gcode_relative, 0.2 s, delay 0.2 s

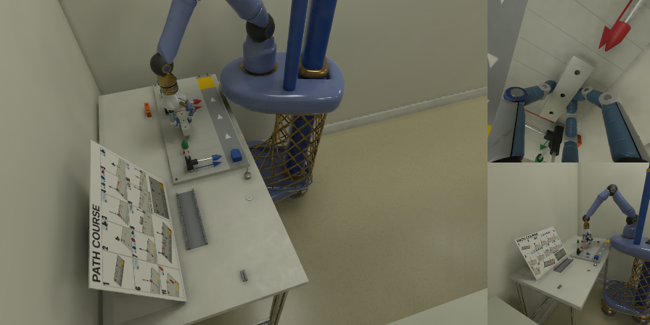R 359 294 69, -8 0 -100, 94 34 -8, 20, tips 0 -30 146, 8 9 142, -6 10 142. Base. Camera 78 1161 868, 3 -64 -77, -100 -4 -1

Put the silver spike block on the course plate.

G91 G1 X0.1 Y0.0 Z-4.1 A0.0 B0.0 C0.0 S4.5
